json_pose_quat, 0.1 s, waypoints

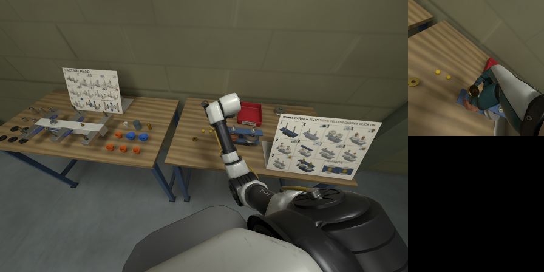R 521 -329 166, -1 0 -100, 84 -54 -1, 15, tips 16 25 124, 15 65 126, 7 45 63, -10 43 56, -22 42 50. Base. Head -22 50. Camera 64 -33 692, 59 -24 -77, -37 -93 0
{"arm": {"position": [0.521, -0.329, 0.166], "rotation": [0.002, -0.877, -0.480, 0.002], "gripper": 0.015, "thumb": [0.016, 0.025, 0.124], "index": [0.015, 0.065, 0.126], "middle": [0.007, 0.045, 0.063], "ring": [-0.010, 0.043, 0.056], "little": [-0.022, 0.042, 0.050]}, "base": [0.000, 0.000, 0.000], "head": [-0.384, 0.872]}

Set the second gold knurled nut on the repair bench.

{"arm": {"position": [0.536, -0.295, 0.155], "rotation": [-0.001, -0.865, -0.503, 0.000], "gripper": 0.000, "thumb": [0.016, 0.034, 0.122], "index": [0.017, 0.056, 0.123], "middle": [0.007, 0.044, 0.062], "ring": [-0.010, 0.044, 0.055], "little": [-0.021, 0.041, 0.051]}, "head": [-0.380, 0.872]}
